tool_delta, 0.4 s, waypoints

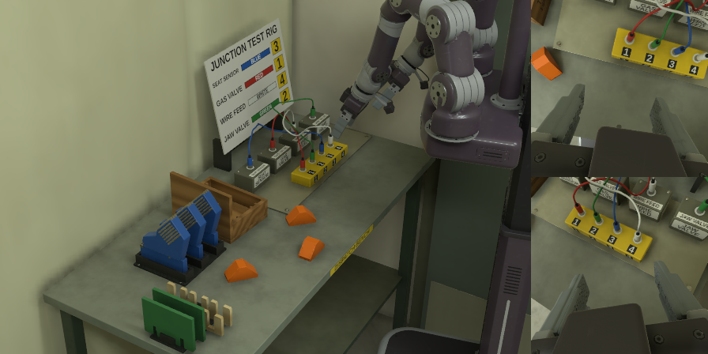R 336 1155 2363, -64 76 -6, -10 0 99, 80. L 223 1153 2169, -36 91 19, 47 1 88, 80. Base. Camera 1381, 0 52 85, 100 0 0

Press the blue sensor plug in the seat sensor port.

done
